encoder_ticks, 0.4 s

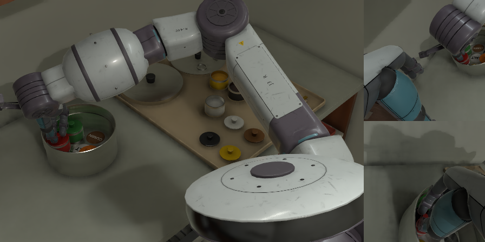R joints -31 145 62 94 76 -93 120, 847 -236 73, 0 0 -100, 43 -90 0, 6, tips 21 46 153, 30 72 154, 6 71 154. L joints 117 24 -46 92 71 -95 13, 806 6 264, 0 0 -100, -71 70 0, 119, tips 21 14 152, 30 -130 154, 6 -130 154. Torso joints 282. Base. Camera 23 497 1047, 38 -64 -66, -86 -51 0
1700,3702,2753,3113,2911,991,3410,6,21,46,153,30,72,154,6,71,154,3384,2323,1525,3094,2857,972,2190,119,21,14,152,30,-130,154,6,-130,154,282,0,0,2048

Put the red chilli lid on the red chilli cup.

1684,3698,2769,3111,2898,983,3409,0,20,55,150,29,66,152,6,66,152,3383,2323,1524,3094,2857,972,2190,119,21,14,152,30,-130,154,6,-130,154,282,0,0,2048
